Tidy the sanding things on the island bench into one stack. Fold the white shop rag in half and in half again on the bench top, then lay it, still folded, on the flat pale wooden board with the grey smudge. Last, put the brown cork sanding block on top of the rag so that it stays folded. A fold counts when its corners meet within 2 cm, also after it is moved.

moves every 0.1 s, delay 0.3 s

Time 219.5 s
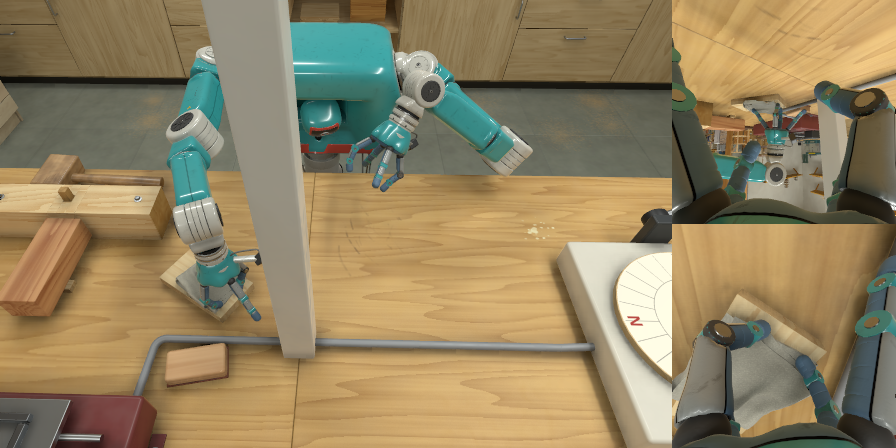C549 R448687368506600493434499425037t500475623i590500614m500525623r406500610e425644441 L518658425448573455585548479071t500543623i596500608m500458623r408500612e602664453

Ri503500497
hold
hold
hold
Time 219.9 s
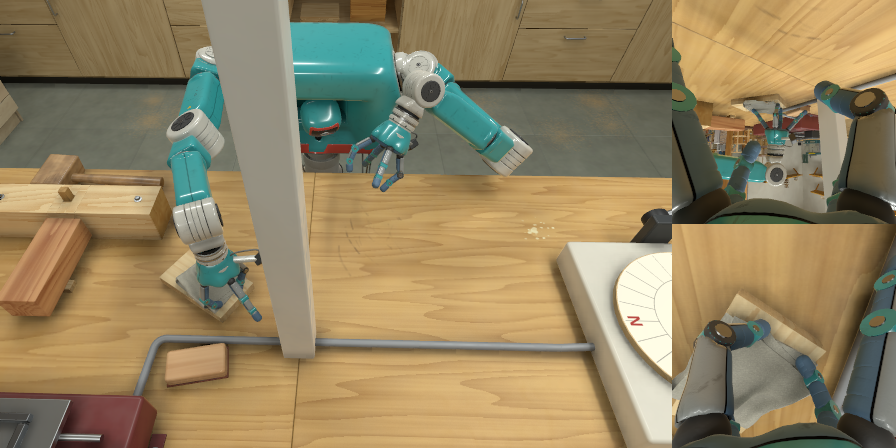C549 R448687368506600493434499425037t500475623i593500612m500525623r406500610e425644441 L518658425448573455585548479071t500543623i596500608m500458623r408500612e602664453

Rt500490500m500508500
Rt500488500
Rt500488500m500507500
Rt500492500m500505500
hold
Rt500499500m500503500
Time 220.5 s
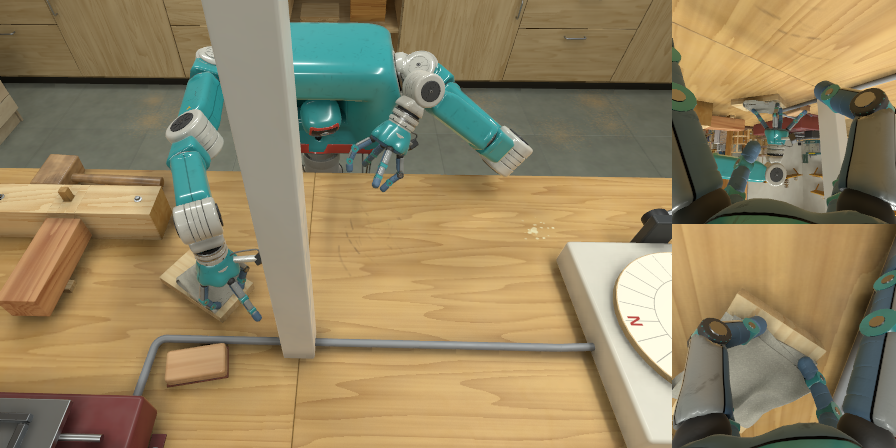C549 R448687368506600493434499425048t500468623i593500611m500530623r406500610e425644441 L518658425448573455585548479071t500543623i596500608m500458623r408500612e602664453

Rt500503499m500495499r499500499
Rt500509498i501500499m500488497r501500500
Rt500514497i498500501m500481494r503500503
Rt500513497i496500503m500483494r505500504
Rt500507499i495500503m500492498r505500504
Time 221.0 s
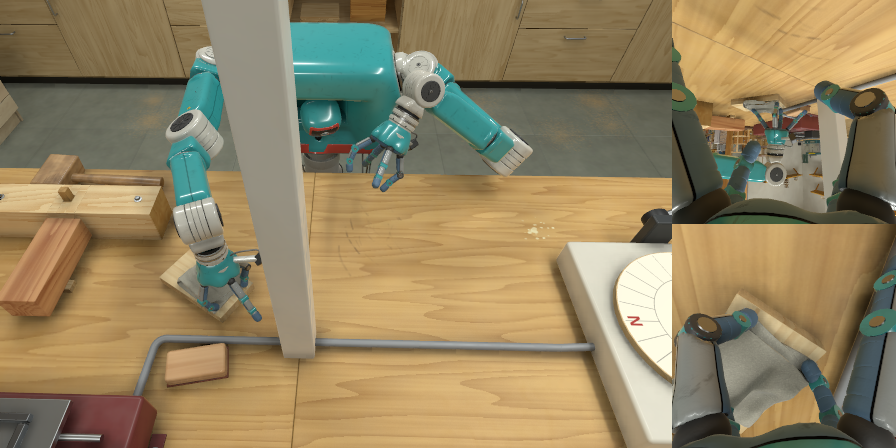C549 R448687368506600493434498425059t500461623i593500611m500533623r405500610e425644441 L518658425448573455585548479071t500543623i596500608m500458623r408500612e602664453

Rt500502501i497500502m500499502r505500503
Rt500499502m500503504r503500502
Ri503500498m500503503r501500501
Ri505500496r502500501
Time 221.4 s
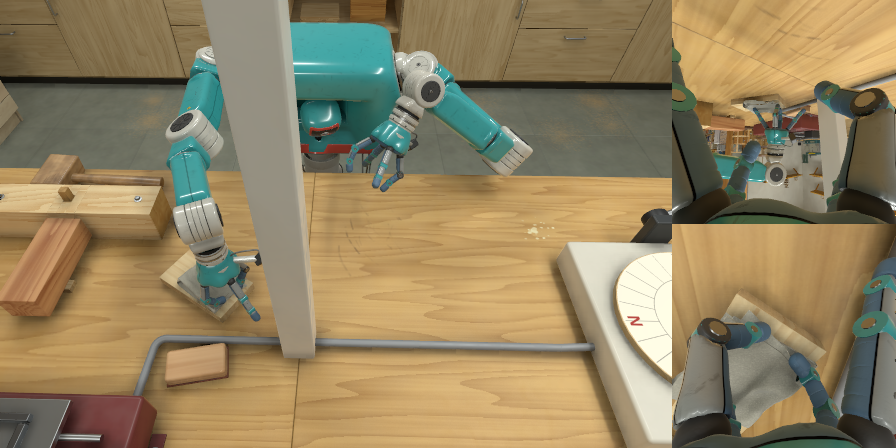C549 R448687368506600493434498425025t500476620i587500616m500515617r411500614e425644441 L518658425448573455585548479071t500543623i596500608m500458623r408500612e602664453

R500498501i507500495m500501501r500500499
R500495501i507500495m500501501r497500498
R500492501t500499501i507500495m500502501r497500498
R501486502i506500495r497500498
R501482504m500507501r493500494
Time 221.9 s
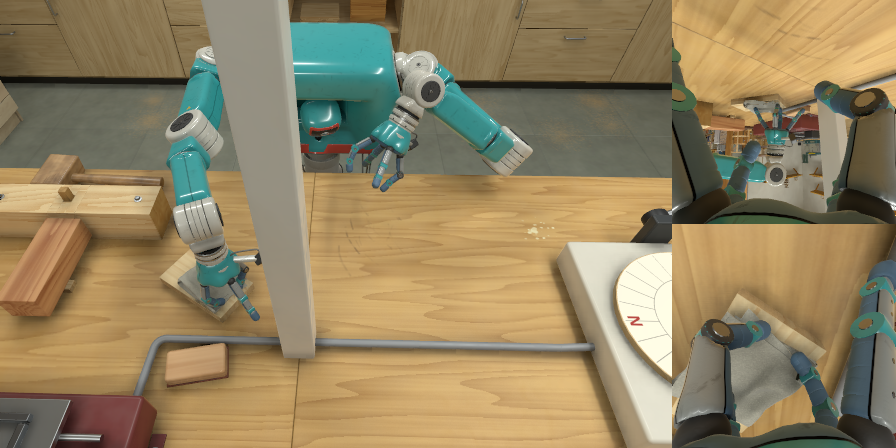C549 R448687368506600493434498425030t500475622i585500617m500518621r413500616e425644441 L518658425448573455585548479071t500543623i596500608m500458623r408500612e602664453

R500480507t500492501i503500497m500514501
R499484508t500492500
R499491506r498500498
hold
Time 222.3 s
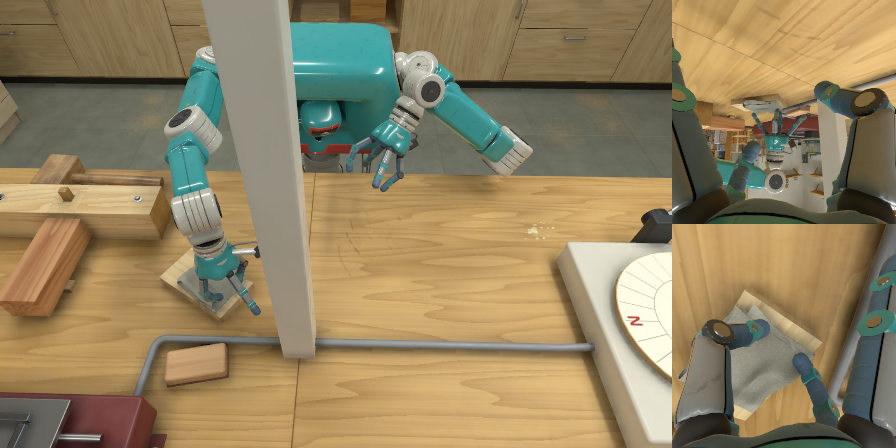C549 R448682369506600493434498425033t500474623i591500613m500521622r409500613e425642442 L518658425448573455585548479071t500543623i596500608m500458623r408500612e602664453

hold
hold
R500496501 L500496501
R500490501e503495501 L500491501e501491502
R500481501e507487503 L500483502e502483503
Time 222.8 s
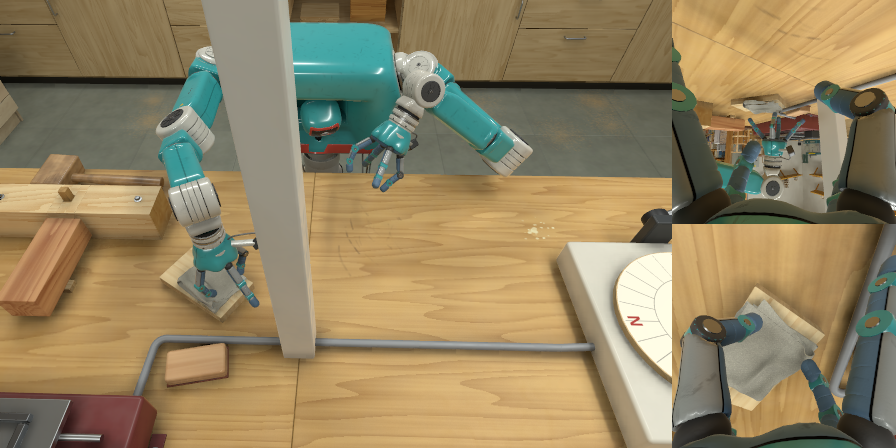C549 R448678371506600493434498425054t500466623i590500614m500533623r404500608e420642441 L518658425448573455585548479071t500543623i596500608m500458623r408500612e602664453

R501475502499500500500e510480503 L500476502499500500500e501477503
R500473502e511475504 L500473502e500475503
R500473501e513471505 L500473501e500474503
R500475500e513469505 L500475501e501476503
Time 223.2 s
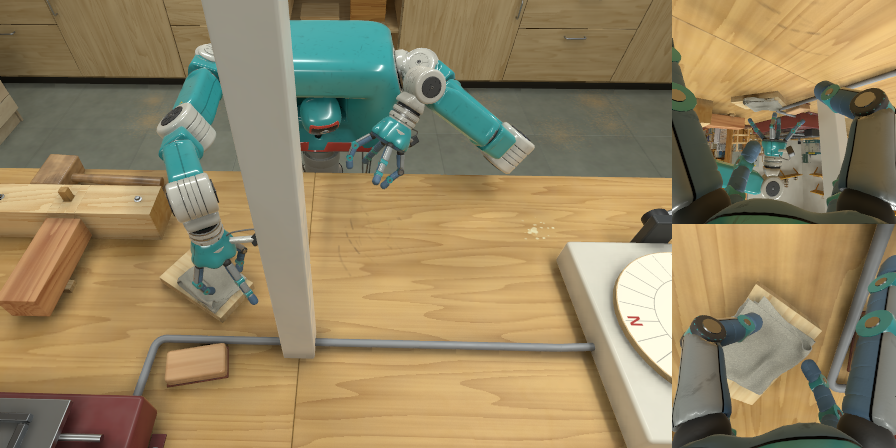C549 R448674371506600493434498425054t500466623i590500614m500533623r404500608e422639442 L518654425448573455585548479071t500543623i596500608m500458623r408500612e603660454

R501478501e513470505 L500478501e501478503
R499479501e513470505 L500480500e501480503
R500480501e511473505 L500481500e501481503
R500481502e507477504 L500481501e501482503
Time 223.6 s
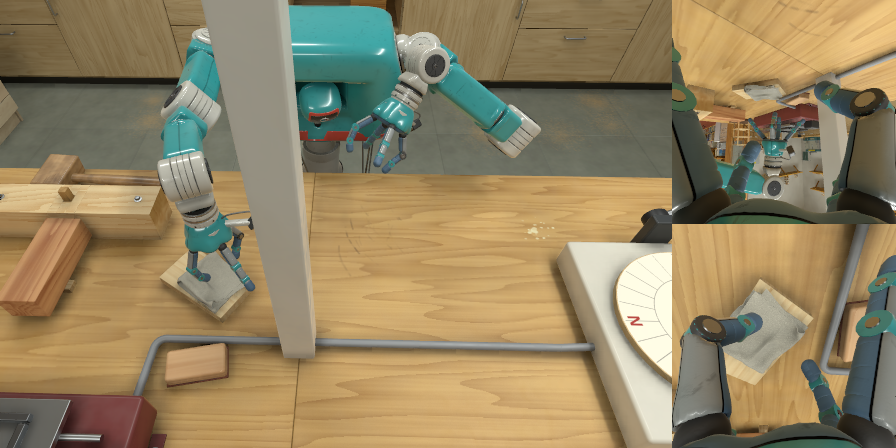C549 R448663371506600492434498425054t500466623i590500614m500533623r404500608e427626444 L518643425448572455585548479071t500543623i596500608m500458623r408500612e603649455

R500481502e503480503 L500481501e500482502
R499479502e501480502 L500482501e501483503
R499483502e499484501 L500487501e502485504
R500491501 Le502492503
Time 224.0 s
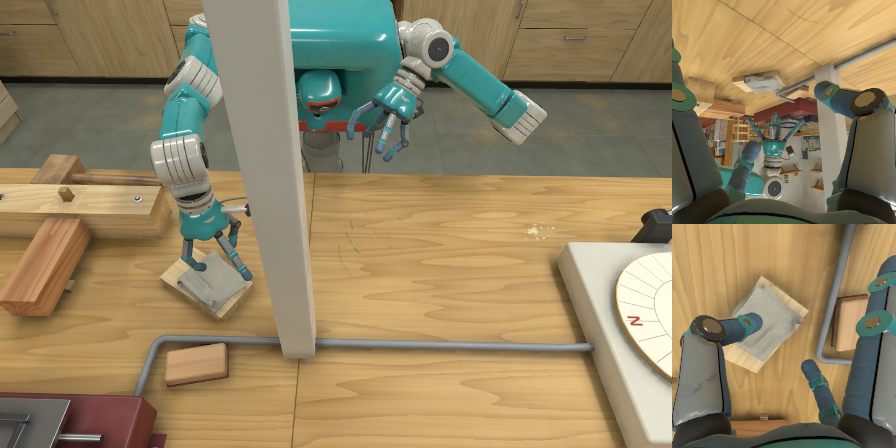C549 R448656371506600492434498425054t500466623i590500614m500533623r404500608e431615446 L518635425448572455585548479071t500543623i596500608m500458623r408500612e603640456

Re500499500
Re499503499 L500499501501500500500
Re498505499
Re498504499
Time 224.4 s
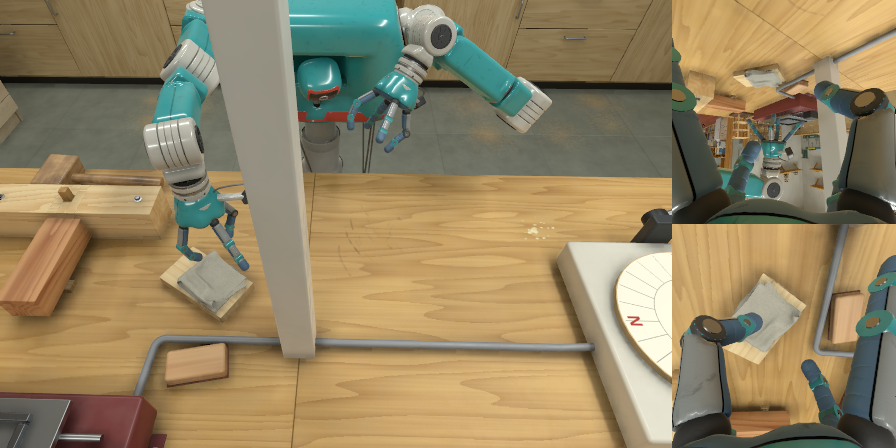C549 R448649372506600492434498425054t500466623i590500614m500533623r404500608e432608446 L518630425448572455585548479071t500543623i596500608m500458623r408500612e604634457

Re496504499
Re496504499
Rt500499500i507500493m500501500
Rt500488502i509500492m500512502r498500498
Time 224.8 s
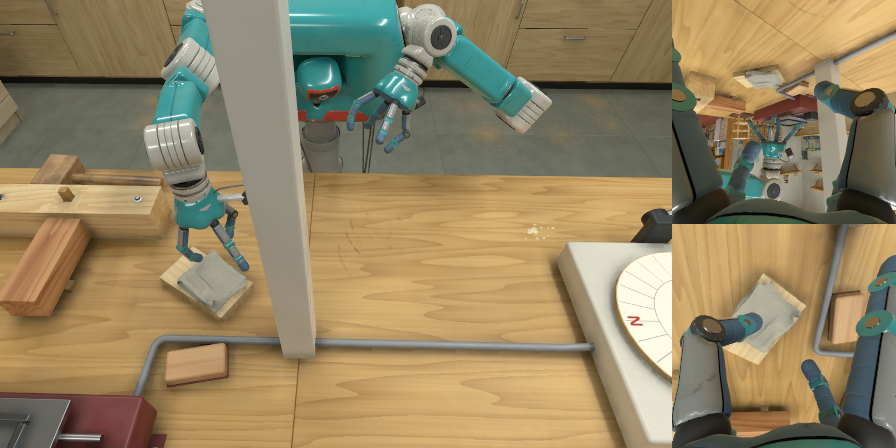C549 R448650372506600492434498425054t500466623i590500614m500533623r404500608e432607447 L518630425448573456585548479071t500543623i596500608m500458623r408500612e604634457

Rt500463500i511500490m500537500r495500496
R500499501t500446489i511500489m500555488r493500492
Rt500448478i508500490m500555477r493500492 L500499501
Rt500465477m500537477
Rt500482484m500519484
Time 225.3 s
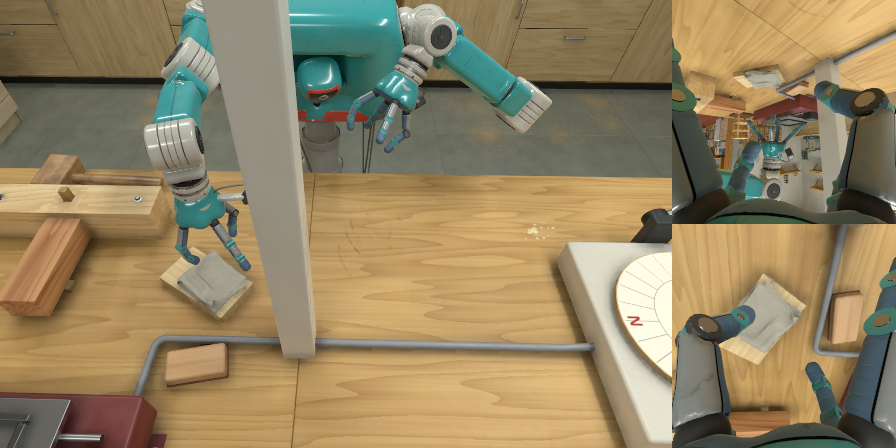C549 R448650372506600492434498425082t500451625i597500608m500547626r402500606e432607447 L518630425448573456585548479071t500543623i596500608m500458623r408500612e604634457

Rm500509491
hold
Re497503499
R500499498498503497500e480520495
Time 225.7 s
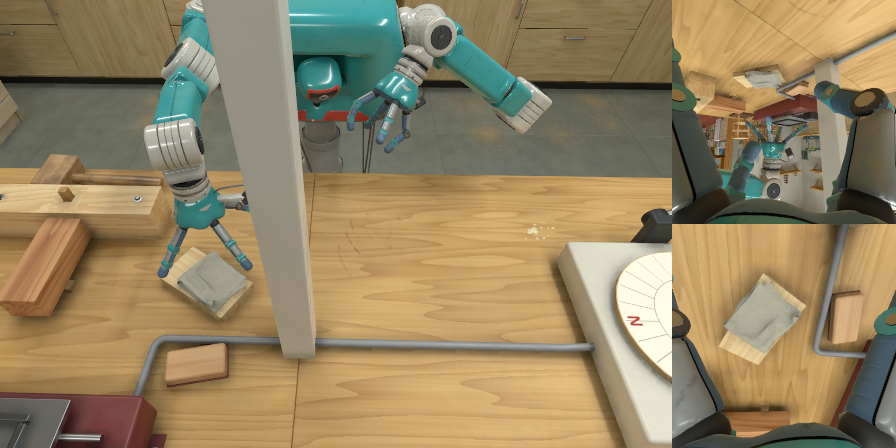C549 R448650372506600492434498425126t500398602i602500602m500601604r397500602e432607447 L518630425448573455585548479071t500543623i596500608m500458623r408500612e604635457

R499500497496506495500
R494501495494509492500
R496501493491512488500e464532497
R496502491489516484500e461535501
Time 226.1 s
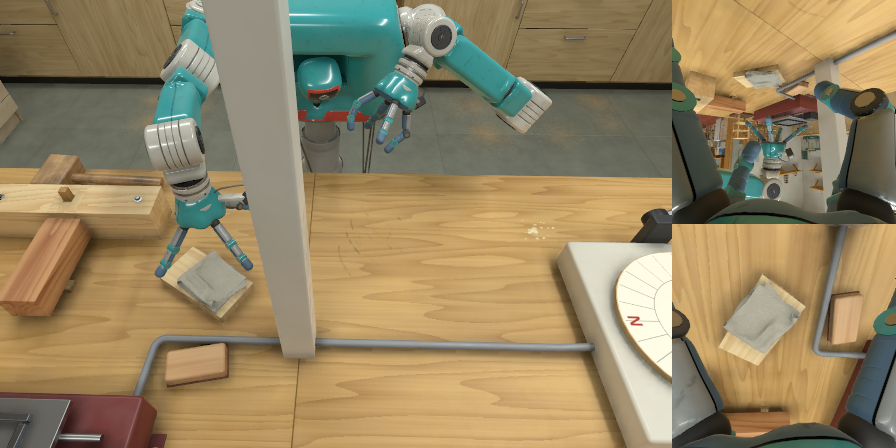C549 R448650372506599492434498425126t500396600i602500602m500604601r397500601e429610446 L519630425448573456585548479071t500543623i596500608m500458623r408500612e604635457

R494504490488518482500e464539505
R494505489487519481500
R495504488486519481500
R496504488486520480500
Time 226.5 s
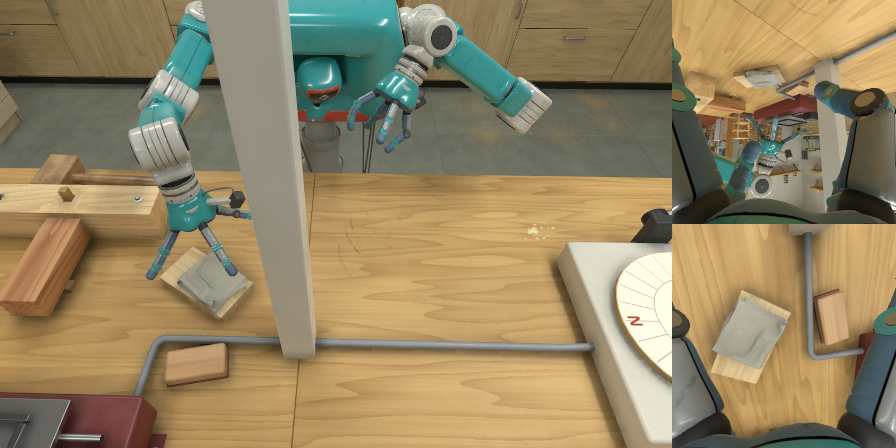C549 R447651368518596479423500436126t500396600i602500602m500603601r397500601e414625445 L519630425448573456585548479071t500543623i596500608m500458623r408500612e604635457

R495505488486520480500
R495506487486519481500
R496507485486519481500
R495509483486520481500
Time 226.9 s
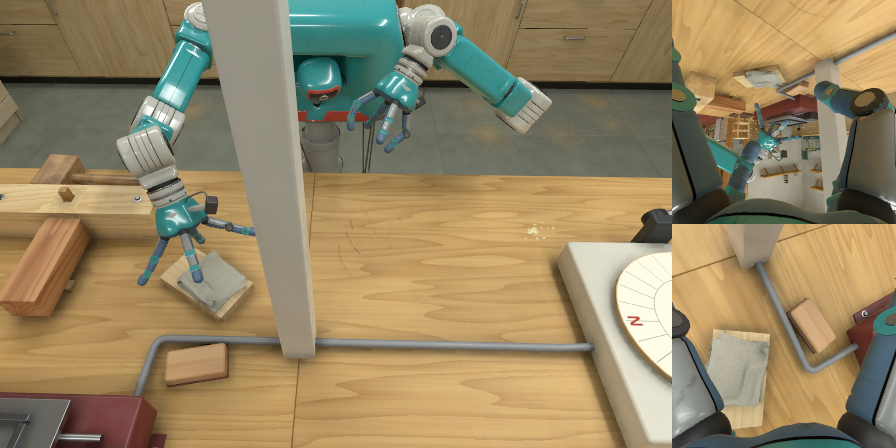C549 R444653361535580451409516462126t500396600i602500602m500603601r397500601e403642449 L518630425448573456585548479071t500543623i596500608m500458623r408500612e604635457

R494511480486520481500
R494511479486519481500
R494511479487519482500
R494511481488517483500
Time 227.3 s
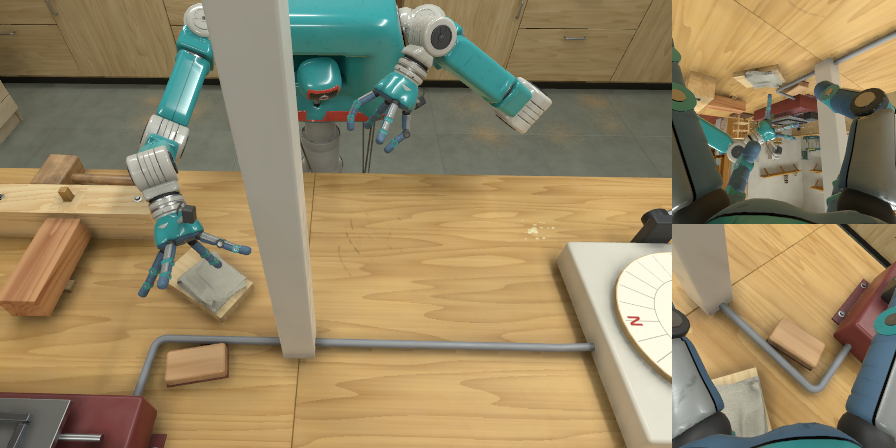C549 R442656354536557426409537484126t500395600i602500602m500603601r397500601e401657455 L518630425448573456585548479071t500543623i596500608m500458623r408500612e604635457

R495509484489515486500
R496507488492512490500
R498503492494508493500
R499501495496505495500
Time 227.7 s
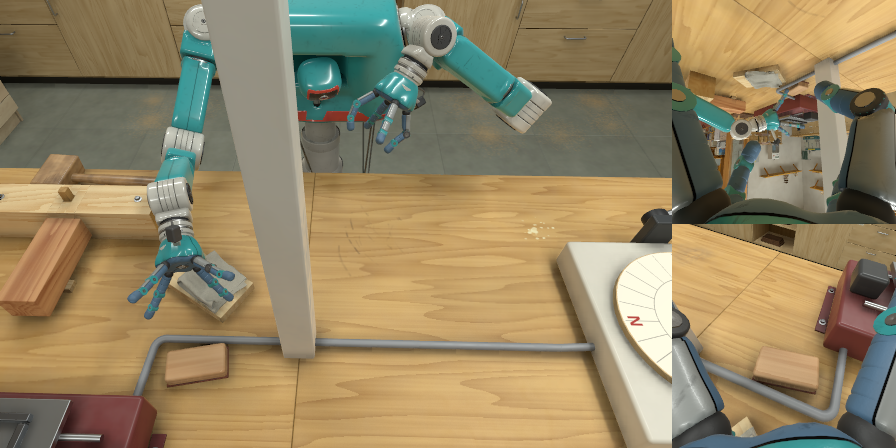C549 R439660345527535410418557497126t500395599i602500602m500603601r396500601e409667460 L518630425448573456585548479071t500543623i596500608m500458623r408500612e604635457

hold
hold
R500498501
hold
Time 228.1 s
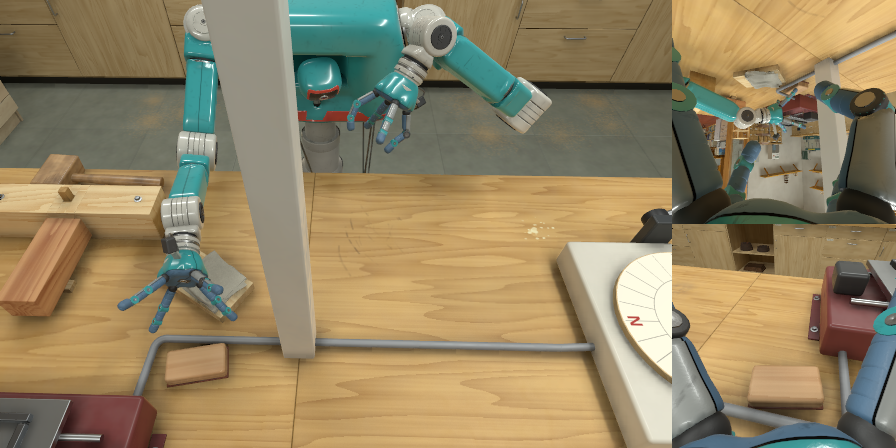C549 R437663340517522404427568502126t500395599i602500602m500604601r396500601e416670461 L519630425448573456585548479071t500543623i596500608m500458623r408500612e604635457

R500500499
R500504494
R500509490
R500515489
R500516492
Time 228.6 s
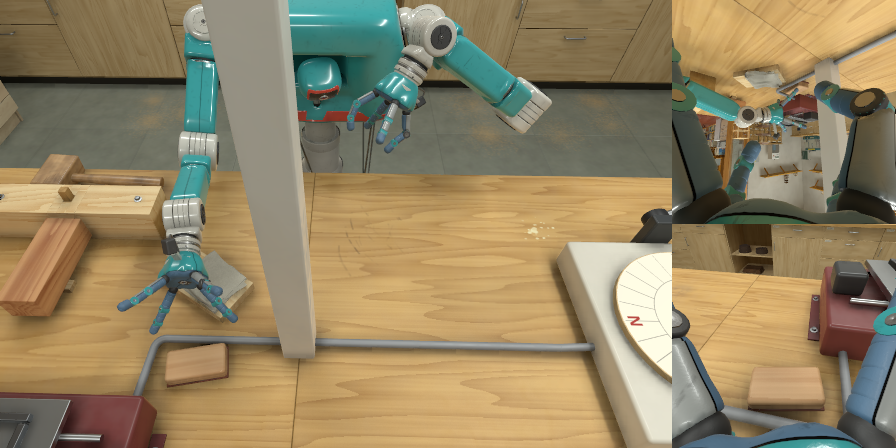C549 R437664340516521404428569503126t500395599i602500602m500604601r396500601e416670461 L518630425448573456585548479071t500543623i596500608m500458623r408500612e604635457

R500512496
R500507499
hold
hold
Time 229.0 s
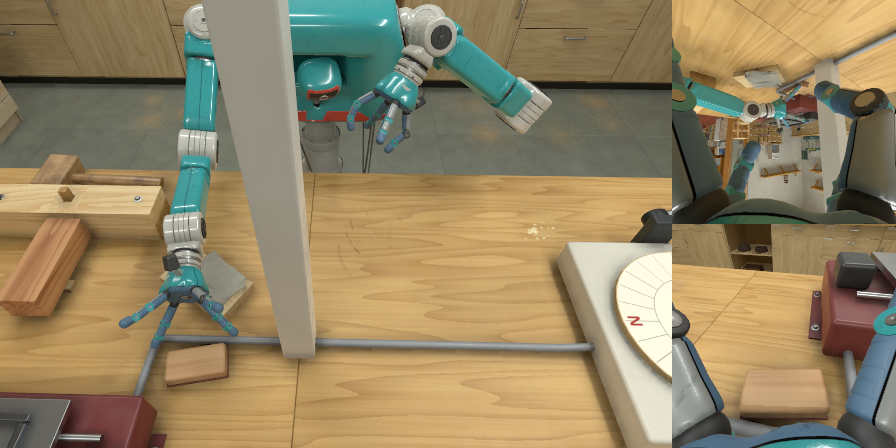C549 R437670335516521404428569503126t500395599i602500602m500604601r396500600e417666458 L518630425448573456585548479071t500543623i596500608m500458623r408500612e604635457

R500499501500501500500
Rr498500497
hold
hold
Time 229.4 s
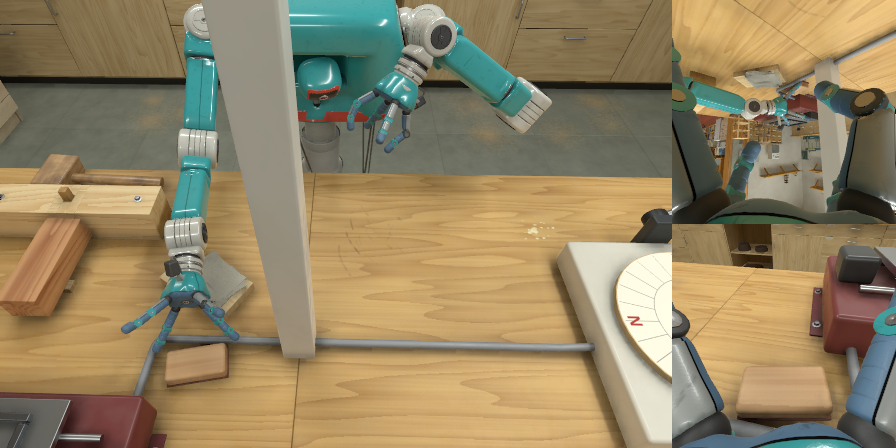C549 R437672335516521404428569503126t500395599i602500602m500604601r396500601e418665458 L518630425448573455585548479071t500543623i596500608m500458623r408500612e604635457

R500500501r497500496
R500502501r496500495
R500504501
R500498501r495500494
hold
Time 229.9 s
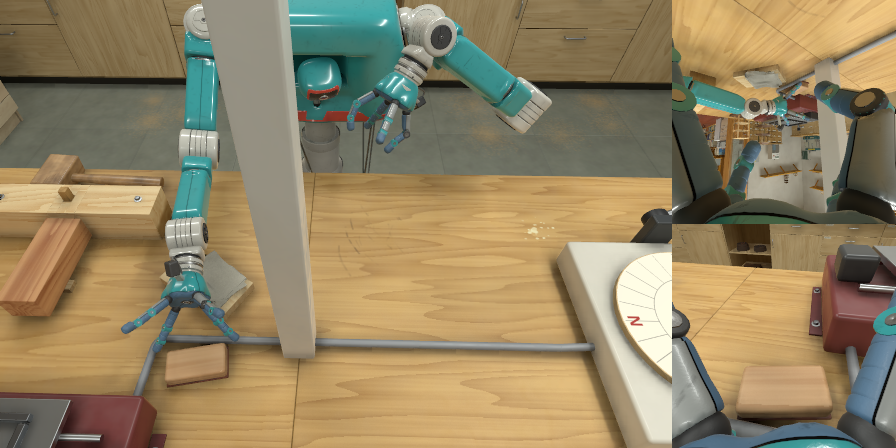C549 R437672335516521403428569503126t500395599i602500602m500604601r397500601e418666458 L518630425448573456585548479071t500543623i596500608m500458623r408500612e604635457

Rr495500493
Rr496500495
hold
Rr496500495
